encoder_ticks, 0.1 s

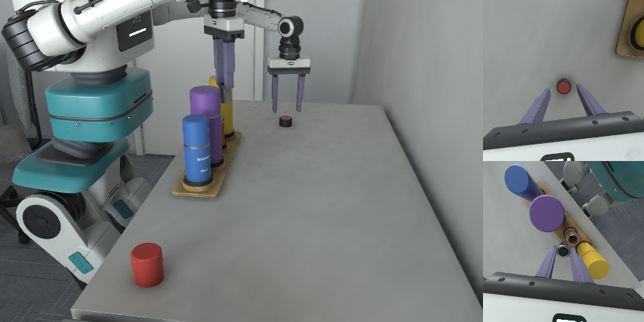R joints 112 -4 -92 91 -68 86 54, 333 103 213, 1 0 -100, -65 76 0, 34. L joints 91 61 -99 90 90 -81 -45, 485 375 61, -1 0 -100, -96 -27 1, 68. Torso joints 303. Base. Camera 552 -970 501, -15 89 -43, 99 16 0
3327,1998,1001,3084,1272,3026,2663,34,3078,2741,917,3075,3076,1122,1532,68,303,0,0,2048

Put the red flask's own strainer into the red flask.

3329,1979,1017,3108,1278,3024,2658,24,3078,2741,917,3075,3076,1122,1533,68,303,0,0,2048
